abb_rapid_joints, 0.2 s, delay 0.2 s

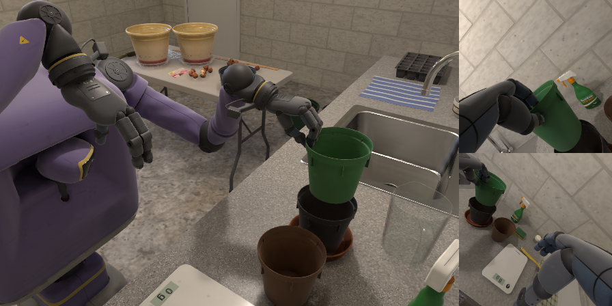R joints 113 8 -65 104 75 -116 88, 414 6 342, 0 0 -100, 100 0 0, 83, tips 17 -11 104, 26 92 107, 7 92 107. L joints 50 31 -8 115 19 -84 21, 601 326 263, 55 4 -83, -83 -7 -55, 0, tips 17 -34 105, 26 -47 106, 7 -47 106. Torso joints 355. Camera 835 -276 634, -49 68 -54, 81 58 -1
T_ROB_R: MoveAbsJ [112.8,8.2,-64.5,103.6,74.7,-115.6,87.5], vmax, fine, tool0;
T_ROB_R: g_MoveTo 82.6;
T_ROB_R: Set_thumb [16.7,-10.7,104.2];
T_ROB_R: Set_index [26.3,91.7,106.6];
T_ROB_R: Set_middle [7.2,91.7,106.6];
T_ROB_L: MoveAbsJ [50.1,30.5,-8.4,114.6,19.0,-83.8,21.3], vmax, fine, tool0;
T_ROB_L: g_MoveTo 0.0;
T_ROB_L: Set_thumb [16.8,-34.3,105.0];
T_ROB_L: Set_index [26.3,-46.9,106.3];
T_ROB_L: Set_middle [7.2,-46.9,106.3];
Set_torso [354.7];

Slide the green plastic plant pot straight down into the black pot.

T_ROB_L: MoveAbsJ [39.6,30.4,-7.4,115.8,16.1,-76.1,22.4], vmax, fine, tool0;
T_ROB_L: Set_thumb [20.8,-62.6,89.6];
T_ROB_L: Set_index [26.3,-27.0,93.4];
T_ROB_L: Set_middle [7.2,-35.1,100.4];
